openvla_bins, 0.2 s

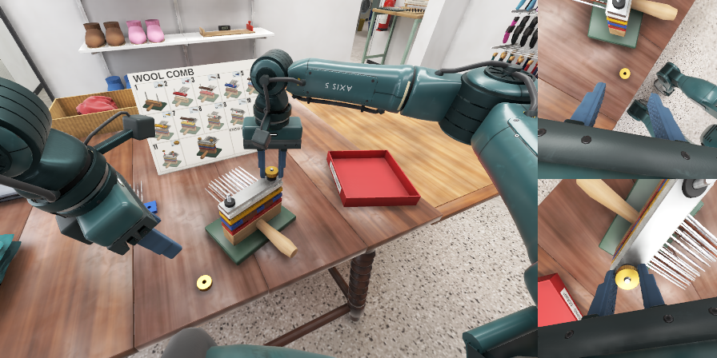R 6 -17 534, 0 76 65, -100 0 -1, 28. L -155 78 344, 25 56 79, 68 48 -55, 57. Base. Camera 489, 0 -76 -65

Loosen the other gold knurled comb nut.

128 128 128 127 60 68 0 128 128 128 128 128 128 132 128 128 128
